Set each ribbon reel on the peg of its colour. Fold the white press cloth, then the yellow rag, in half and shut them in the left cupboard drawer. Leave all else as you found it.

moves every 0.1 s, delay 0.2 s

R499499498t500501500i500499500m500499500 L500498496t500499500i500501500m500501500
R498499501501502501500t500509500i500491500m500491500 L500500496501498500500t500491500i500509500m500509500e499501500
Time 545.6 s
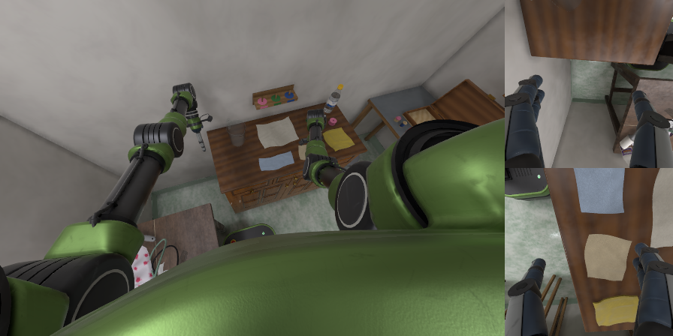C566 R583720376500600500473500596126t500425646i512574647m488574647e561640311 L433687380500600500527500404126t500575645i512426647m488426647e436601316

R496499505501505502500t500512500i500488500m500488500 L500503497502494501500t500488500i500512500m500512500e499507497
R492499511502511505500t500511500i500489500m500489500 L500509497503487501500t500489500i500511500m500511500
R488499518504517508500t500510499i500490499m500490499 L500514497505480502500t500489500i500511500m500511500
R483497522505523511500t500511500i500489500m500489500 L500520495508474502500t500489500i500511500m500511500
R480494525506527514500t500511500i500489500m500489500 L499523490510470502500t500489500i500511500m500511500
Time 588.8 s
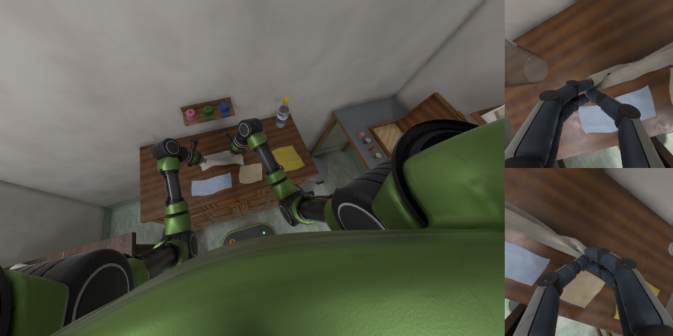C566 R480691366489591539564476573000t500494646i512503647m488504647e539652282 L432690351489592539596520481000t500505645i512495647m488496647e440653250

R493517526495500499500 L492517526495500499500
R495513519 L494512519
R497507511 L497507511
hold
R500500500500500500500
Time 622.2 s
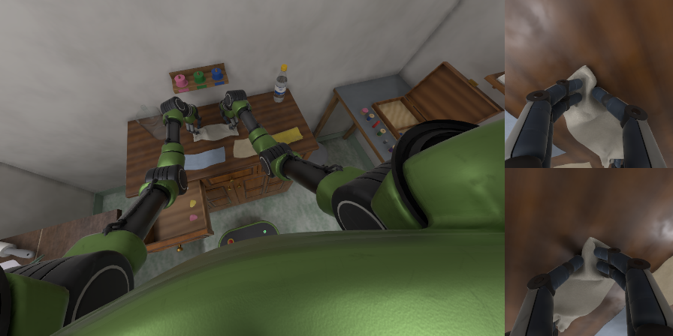C566 R470692406500600500576500435014t500485646i512515646m488517646e522632317 L424692398499600500538500592010t500512646i512484647m488485647e433629296

Rt500506500i500495500m500496501 Lt500495500i500504500
Ri500495500m500496500 Lt500495500i500504500m500504500
Rt500506499i500495500m500496500 Lt500495500i500504500m500504500
Rt500506500i500495500m500495500 Lt500494499i500504500m500504500
Ri500495500 Lt500495499i500505500m500505500
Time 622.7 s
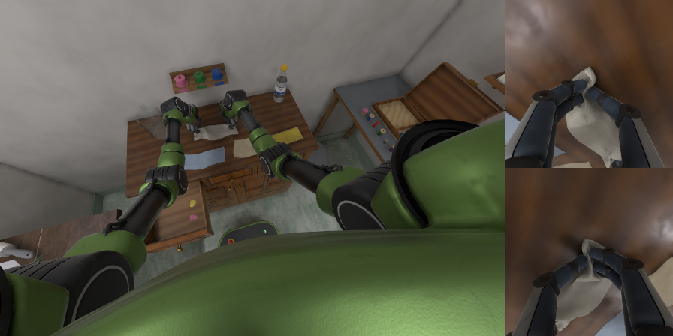C566 R470692406500600501576501435002t500491646i512508647m488511646e522632317 L424691398500600500538500592000t500506646i512490647m488490646e433629296

Rt500506500i500495500m500496501 L500503497t500498499i500505500m500505500
R501500497500500500500t500502499i500494499m500495500 L500501497i500506500m500506500
R501497497i500494499m500494500 L501497497500500500500i500507499m500507499
R500491498501500500500m500493499 L502491498501500500500i500507499m500507499
R500485498502500500500m500493499 L502485498502500500500t500491496i500506497m500506497
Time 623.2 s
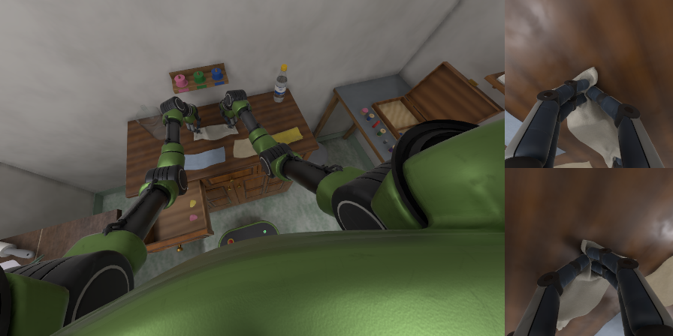C566 R470691406500600501576501435000t500491647i512505648m488507648e522632316 L424691397500600500538500592000t500507647i512493648m488493648e433629296

R500482498503500500500t500514494i500491496m500491496 L502482498503500500500t500481490i500513493m500513493
R500484497t500523488i500484491m500485491 L501484498t500472484i500519489m500520489
R500489498t500530482i500478487m500479487 L501489498t500471482i500522488m500522488
Rm500479488
hold
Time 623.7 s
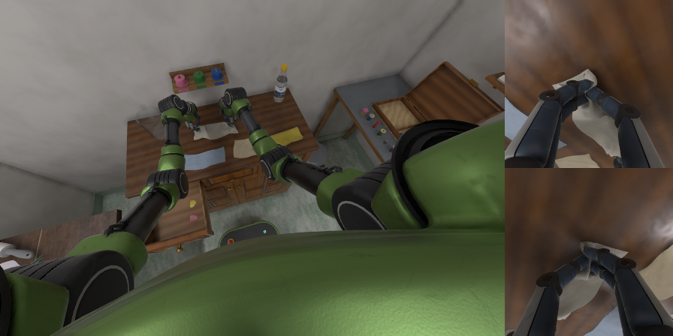C566 R470686405500600503576502435000t500493646i512503647m488505647e523634314 L425686397500600503538497592000t500506646i512495647m488495647e433631293

hold
hold
hold
hold
hold
hold
